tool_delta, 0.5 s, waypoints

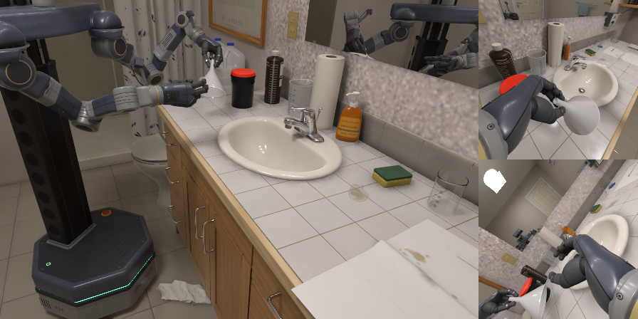R -130 305 1059, 41 0 91, 91 0 -41, 34, tips 15 22 125, 24 71 125, 6 72 125, -10 40 66, -22 39 59. L -102 314 1354, 2 76 -65, -100 1 -3, 6, tips 15 -36 124, 24 -60 126, 6 -54 125, -10 -43 56, -22 -41 51. Camera 1324, 2 49 87, 100 -3 0

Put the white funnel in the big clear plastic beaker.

R500500500500500500501t500500500i500500500m500500500r500500500l500500500 L555475540502556499494t502485495i498510497m500505497r500500500l501500500
